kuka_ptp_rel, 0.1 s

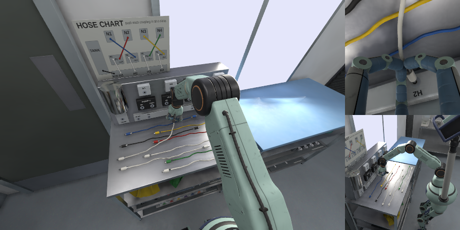R joints -1 47 76 2 39 -38, 643 18 43, 20 3 -98, 77 61 17, 1, tips 0 -7 133, 9 6 134, -7 2 133. Torso joints 291. Base. Head -15 45. Camera 50 189 696, 68 -18 -71, -26 -97 0

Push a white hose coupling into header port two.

PTP_REL {A1 -0.05, A2 0.20, A3 -0.54, A4 -0.04, A5 0.34, A6 0.09}
GRIP(0.0)
